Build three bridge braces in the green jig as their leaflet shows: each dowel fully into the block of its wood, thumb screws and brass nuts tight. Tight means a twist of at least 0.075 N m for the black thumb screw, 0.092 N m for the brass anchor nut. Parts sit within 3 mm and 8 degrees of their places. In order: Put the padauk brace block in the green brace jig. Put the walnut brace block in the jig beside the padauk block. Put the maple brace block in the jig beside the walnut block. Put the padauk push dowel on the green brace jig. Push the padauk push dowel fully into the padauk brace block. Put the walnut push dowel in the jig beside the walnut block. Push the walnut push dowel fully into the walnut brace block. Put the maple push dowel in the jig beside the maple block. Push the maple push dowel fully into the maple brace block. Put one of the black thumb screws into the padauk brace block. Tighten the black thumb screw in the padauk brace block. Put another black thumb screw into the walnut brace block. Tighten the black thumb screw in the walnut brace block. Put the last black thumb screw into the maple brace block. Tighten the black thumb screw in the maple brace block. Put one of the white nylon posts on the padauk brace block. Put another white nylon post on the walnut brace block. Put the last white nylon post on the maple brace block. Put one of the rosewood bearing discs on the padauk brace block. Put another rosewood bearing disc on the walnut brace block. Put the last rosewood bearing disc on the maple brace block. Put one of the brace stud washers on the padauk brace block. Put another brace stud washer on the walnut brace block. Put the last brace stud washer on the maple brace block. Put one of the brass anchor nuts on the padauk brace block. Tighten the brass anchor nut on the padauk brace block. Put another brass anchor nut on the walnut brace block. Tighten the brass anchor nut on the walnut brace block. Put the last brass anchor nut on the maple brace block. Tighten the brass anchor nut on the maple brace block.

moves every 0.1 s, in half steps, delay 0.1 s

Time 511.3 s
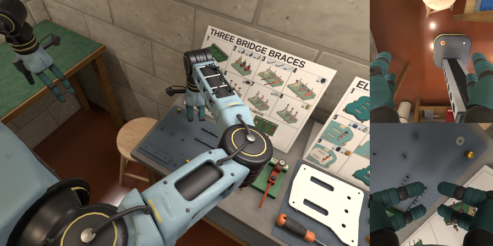C554 R508659376500600498496502600015t519484609i519515609m481516609r481485609e524597302 L401628376500600500585500447112t519566631i519434631m481434631r481566631e332544360

R440562546504524499500
R467552526504514499500
R486540509
R496524501
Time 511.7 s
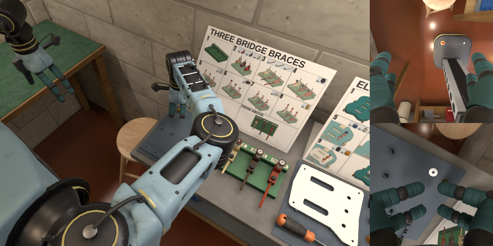C554 R497669385500600498512502599015t519484609i519515609m481516609r481485609e513602312 L401628377500600500585500447112t519566631i519434631m481434631r481566631e332544360

hold
hold
R502500498
hold
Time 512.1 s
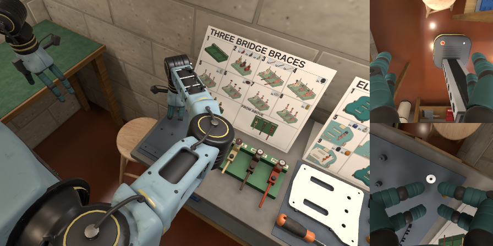C554 R496672385500600499513501599015t519484609i519515609m481516609r481485609e512603312 L401628376500600500585500447112t519566631i519434631m481434631r481566631e332544360

hold
hold
hold
R503498495
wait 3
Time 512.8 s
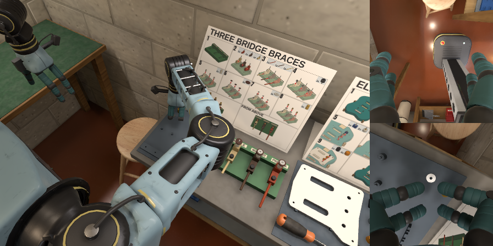C554 R497672385500600499513501599015t519484609i519515609m481516609r481485609e513603312 L401628377500600500585500447112t519566631i519434631m481434631r481566631e332544360

R500500498
R500502498
R500506498
R502510498
R502512498
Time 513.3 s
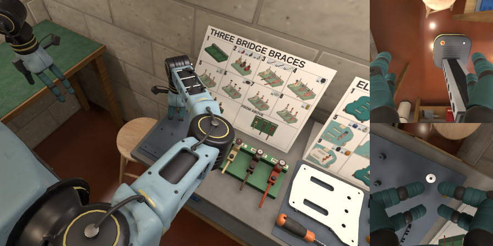C554 R497672385500600499513501599015t519484609i519515609m481516609r481485609e513603312 L401628376500600500585500447112t519566631i519434631m481434631r481566631e332544360

R502512498
R501512496
R501510496
R501510496
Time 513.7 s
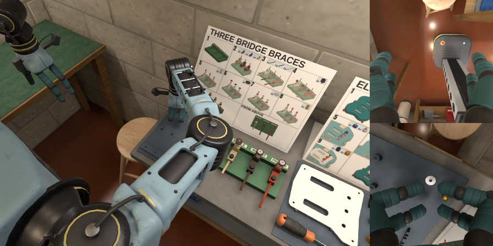C554 R497675385500600499513501599015t519484609i519515609m481516609r481485609e512604312 L401628377500600500585500447112t519566631i519434631m481434631r481566631e332544360

R502510498
R500510498
R500510498
R500510498
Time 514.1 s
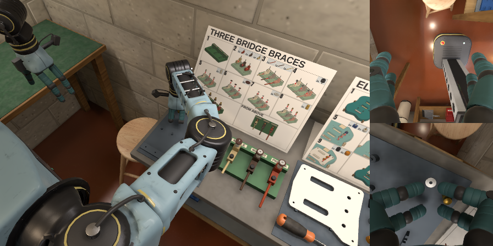C554 R497676385500600499513501599015t519484609i519515609m481516609r481485609e511605312 L401628376500600500585500447112t519566631i519434631m481434631r481566631e332544360

R502512498
R501512496
R499508496
R500498498
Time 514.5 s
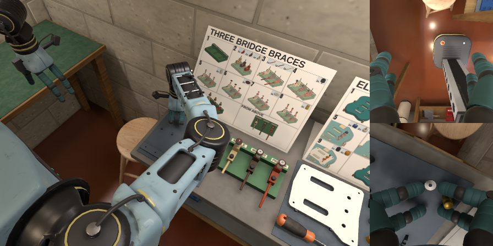C554 R497678385500600500513500599015t519484609i519515609m481516609r481485609e511606312 L401628376500600500585500447112t519566631i519434631m481434631r481566631e332544360

R500498498
hold
hold
hold
hold
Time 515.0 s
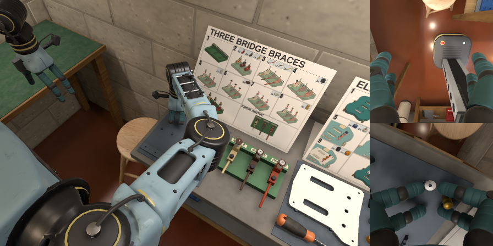C554 R497678385500600499513501599015t519484609i519515609m481516609r481485609e511606312 L401628377500600500585500447112t519566631i519434631m481434631r481566631e332544360

Rt500502500i500498500m500498500r500502500
R501500496t500505500i500495500m500495500r500505500
R501500496502500500500t500505500
Rt500505500i500495500m500495500r500505500
Rt500505500i500495500m500495500r500505500
R500502498t500505500i500495500m500495500r500505500
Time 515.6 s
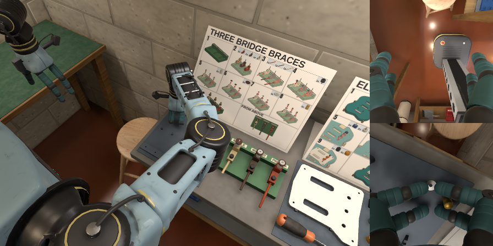C554 R497678385500600500513500599005t519490609i519511609m481511609r481490609e511606312 L401628376500600500585500447112t519566631i519434631m481434631r481566631e332544360

R500504498t500500499i500500499m500495500r500505500
Rt500501499i500498499m500500499r500500499
R500504498t500503498i500496497m500498498r500502498
Rt500505497i500494496m500496496r500504496
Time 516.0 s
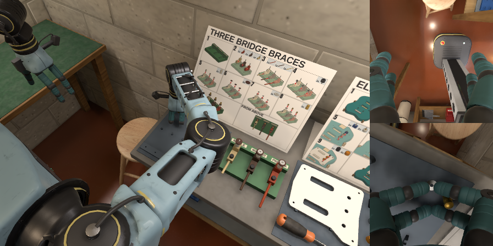C554 R497678385500600500513500599004t519490609i519510609m481507609r481494609e511606312 L401628376500600500585500447112t519566631i519434631m481434631r481566631e332544360

Ri500492495m500495496r500505496
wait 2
R500496498
R502490498
R503476495
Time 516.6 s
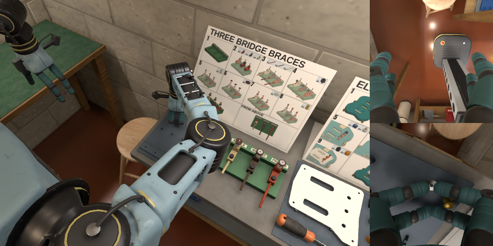C554 R497678385500600500513500599004t519490609i519510609m481506607r481494607e511606312 L401628376500600500585500447112t519566631i519434631m481434631r481566631e332544360

R509458492
R527434476
R552414458
R581410438
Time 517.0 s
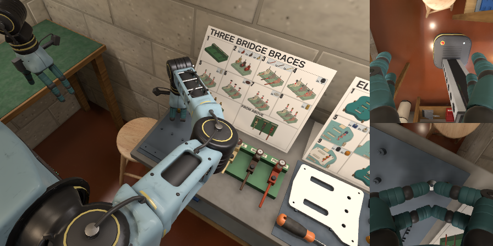C554 R499671384500600500513499599004t519490609i519510610m481506607r481494607e514604310 L401628377500600500585500447112t519566631i519434631m481434631r481566631e332544360

R598416422
R610426413e576462414
R617436407
R621444404498498500500
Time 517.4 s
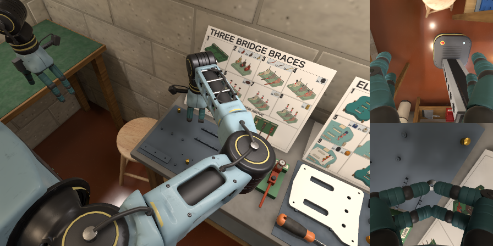C554 R515657372501600501513499599004t519491609i519510610m481506607r481494607e527598298 L401628376500600500585500447112t519566631i519434631m481434631r481566631e332544360

R622452404
R622460404
R619470405
R606484414
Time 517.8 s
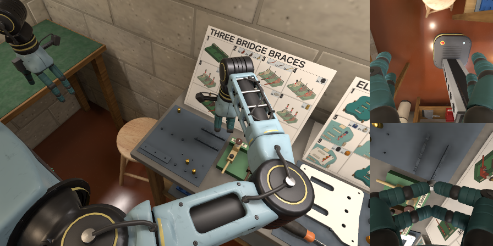C554 R535650357500600501512499599004t519491609i519510610m481506607r481494607e536594281 L401628376500600500585500447112t519566631i519434631m481434631r481566631e332544360

R589496428e514490442
R561506450498500500500e508490459
R536514470e504494479
R517512484e501502494
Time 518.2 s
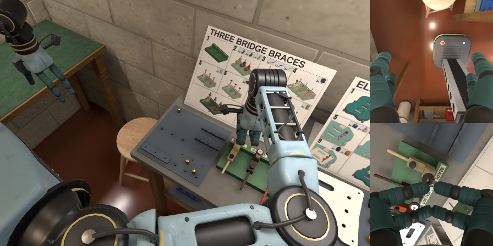C554 R548649346500600501512499599004t519491609i519510610m481506607r481494607e539592270 L401628376500600500585500447112t519566631i519434631m481434631r481566631e332544360

hold
hold
R500500498
hold
hold
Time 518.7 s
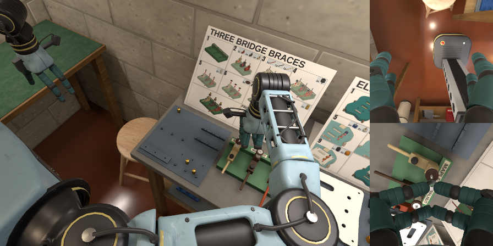C554 R550651344500600500512500599004t519491609i519510610m481506607r481494607e539592268 L401628376500600500585500447112t519566631i519434631m481434631r481566631e332544360

hold
hold
R496498501
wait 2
R498500498
hold
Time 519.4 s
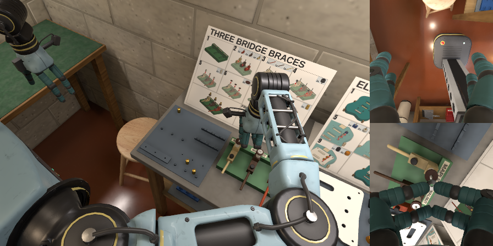C554 R550651345500600500512500599004t519491609i519510610m481506607r481494607e539592269 L401628376500600500585500447112t519566631i519434631m481434631r481566631e332544360

hold
R500500498
R500504498500498500500
R500508498
R500510498
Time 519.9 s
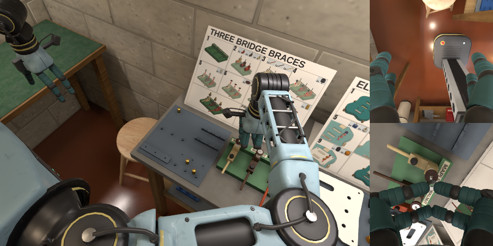C554 R550651345500600500511500599004t519491609i519510610m481506607r481494607e539593269 L401628376500600500585500447112t519566631i519434631m481434631r481566631e332544360

R500512498
R500512498
R497512497
R497512497
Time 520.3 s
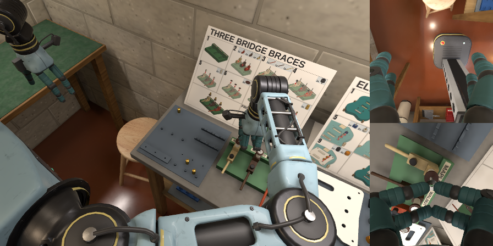C554 R550653345500600500511500599004t519491609i519510610m481506607r481494607e539593269 L401628376500600500585500447112t519566631i519434631m481434631r481566631e332544360

R498512498
R500512498
R500512498
R500512498
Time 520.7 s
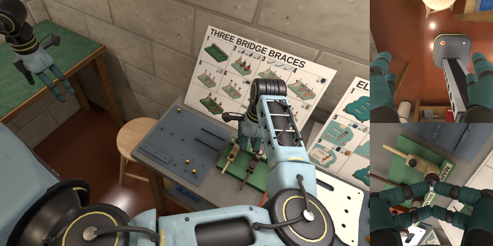C554 R550656345500600500511500599004t519491609i519510610m481506607r481494607e539594269 L401628376500600500585500447112t519566631i519434631m481434631r481566631e332544360

R498512498
R498512498
R498510498
hold
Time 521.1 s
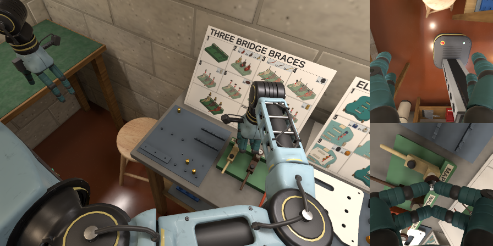C554 R550658344500600500511500599004t519491609i519510610m481506607r481494607e539595269 L401628376500600500585500447112t519566631i519434631m481434631r481566631e332544360

hold
R500498498
hold
hold
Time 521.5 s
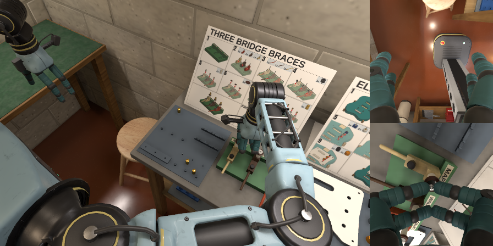C554 R550658344500600500511500599004t519490609i519510609m481506607r481494607e539595269 L401628376500600500585500447112t519566631i519434631m481434631r481566631e332544360

hold
hold
hold
Rt500503499i500495497m500498499r500502499
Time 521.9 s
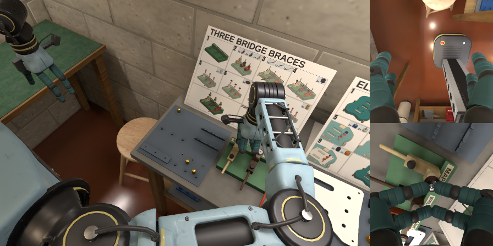C554 R550658344500600500511500599004t519490609i519510610m481506607r481494607e539595269 L401628376500600500585500447112t519566631i519434631m481434631r481566631e332544360

Rt500501500i500499500m500499500r500501500
Rt500498500i500502500m500502500r500498500
Rt500496500i500504500m500504500r500496500
Rt500494500i500506500m500507500r500492500
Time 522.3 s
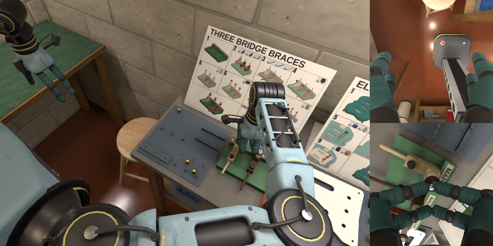C554 R550658344500600500511500599005t519490610i519511610m481508608r481493608e539595269 L401628376500600500585500447112t519566631i519434631m481434631r481566631e332544360

Ri500504500
Rm500505501r500494501
hold
R498496498
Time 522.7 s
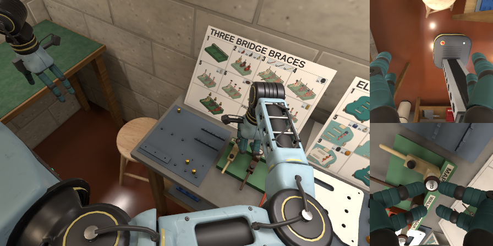C554 R550658344500600500511500599015t519485610i519516610m481514608r481486608e539595269 L401628376500600500585500447112t519566631i519434631m481434631r481566631e332544360

R498488498t500500499i500500499
R492480493502504500500
R474474485500510500500
R451478472500520500500t500499500i500501500m500502500r500499500
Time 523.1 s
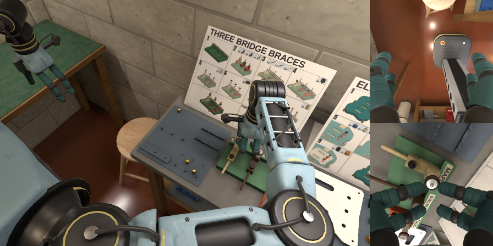C554 R549656344500600500512500599015t519485609i519516609m481515609r481485609e539595269 L401628376500600500585500447112t519566631i519434631m481434631r481566631e332544360

R423492455500532500500
R402508443500542500500t500498500i500502500m500502500r500498500
R390522436500548500500
R386532435498550500500
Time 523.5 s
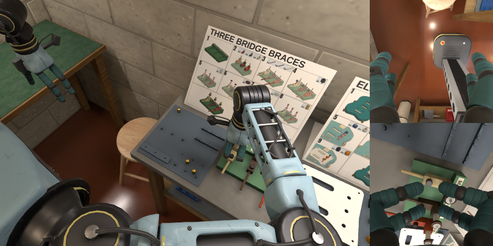C554 R537655338501600501529499596018t519483609i519517609m481517609r481483609e540594262 L401628376500600500585500447112t519566631i519434631m481434631r481566631e332544360

R386542437498548502500
R396550443498544502500
R417556455498536502500
R439554466500526502500
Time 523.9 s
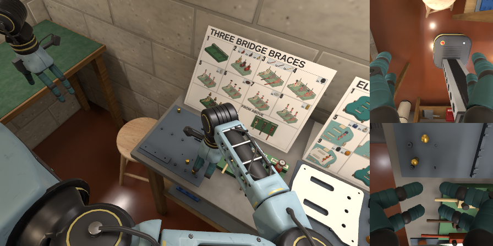C554 R520662328501600500553499585019t519482609i519518609m481517609r481483609e539596255 L401628376500600500585500447112t519566631i519434631m481434631r481566631e332544361

R465546479
R481534488e498506502
hold
hold
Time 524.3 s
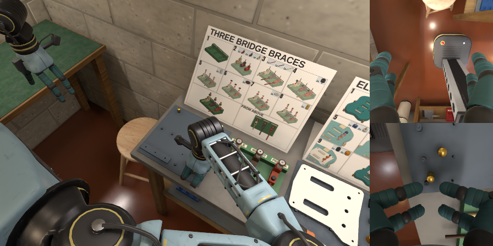C554 R514670325501600500560499580019t519482609i519518609m481517609r481483609e539599254 L401628376500600500585500447112t519566631i519434631m481434631r481566631e332544361

hold
hold
R502508500498500500500
R502518500
R502528500
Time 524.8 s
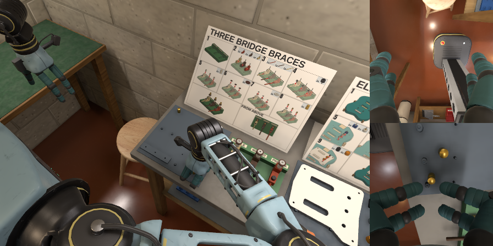C554 R513670325500600500560500580019t519482609i519518609m481517609r481483609e539598254 L401628376500600500585500447112t519566631i519434631m481434631r481566631e332544361

R500530498
R500526498
R500518498
hold
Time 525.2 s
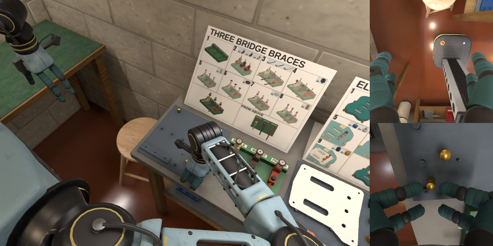C554 R514675325500600499560501580019t519482609i519518609m481517609r481483609e539600256 L401628376500600500585500447112t519566631i519434631m481434631r481566631e332544361

hold
hold
Rt500505500i500495500m500495500r500505500
hold
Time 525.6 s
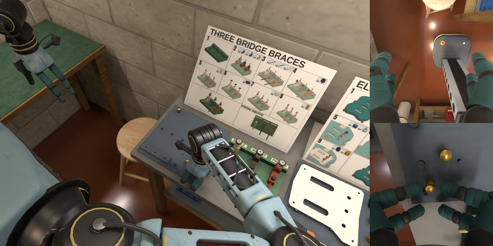C554 R514676325500600499561500580019t519482609i519517609m481517609r481483609e538601256 L401628376500600500585500447112t519566631i519434631m481434631r481566631e332544361

Rt500505500i500495500r500505500
Rt500505500i500495500m500495500r500505500
Rt500500501i500499500m500495500r500505500
Rt500499500m500495500r500505500
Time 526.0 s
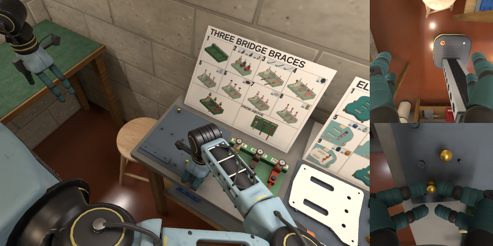C554 R514676325500600499561500580008t519488609i519513610m481511609r481489609e538601256 L401628376500600500585500447112t519566631i519434631m481434631r481566631e332544361

Ri500501499m500495500r500505500
Rm500495500r500505500
Rt500503499i500497498m500499499r500501499
Rt500504498i500494497m500498497r500502497
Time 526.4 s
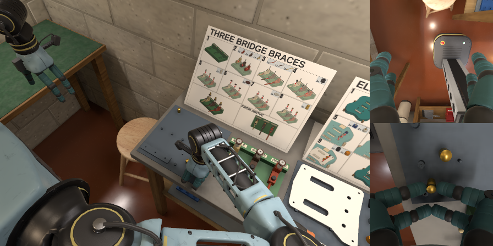C554 R514676325500600499561500580011t519487609i519514609m481507609r481493610e538601256 L401628376500600500585500447112t519566631i519434631m481434631r481566631e332544361

Rm500497496r500503496
Rt500504498i500494497
hold
hold
